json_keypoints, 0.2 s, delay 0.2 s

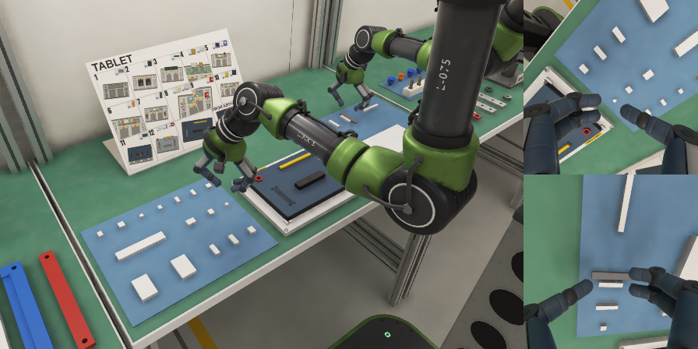R 583 -262 33, -17 -4 -98, -95 -24 17, 44, tips 0 -31 129, 12 30 130, -12 30 130. L 422 309 101, 0 0 -100, 72 69 0, 23, tips 0 20 129, 12 -20 130, -12 -20 131. Base. Camera -182 676 722, 61 -47 -64, -60 -80 2
{"right": {"points": [603.3, -257.8, 151.4, 613.3, -254.5, 27.7, 552.5, -270.1, 38.8], "thumb": [0.0, -30.8, 129.3], "index": [11.5, 30.2, 130.4], "middle": [-11.5, 29.8, 130.3]}, "left": {"points": [422.4, 309.1, 221.5, 437.9, 323.8, 101.5, 406.7, 294.0, 101.5], "thumb": [0.0, 20.4, 129.1], "index": [11.5, -19.9, 130.3], "middle": [-11.5, -19.7, 130.5]}, "base": [0.0, 0.0, 0.000]}

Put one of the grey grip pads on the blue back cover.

{"right": {"points": [602.4, -256.9, 143.6, 612.9, -254.0, 19.9, 551.9, -269.7, 30.9], "thumb": [0.0, -31.1, 129.0], "index": [11.5, 30.2, 130.3], "middle": [-11.5, 29.9, 130.2]}, "left": {"points": [422.5, 309.2, 221.4, 438.0, 323.9, 101.3, 406.7, 294.2, 101.4], "thumb": [0.0, 21.1, 128.9], "index": [11.5, -20.0, 130.2], "middle": [-11.5, -19.8, 130.4]}, "base": [0.0, -0.1, 0.000]}
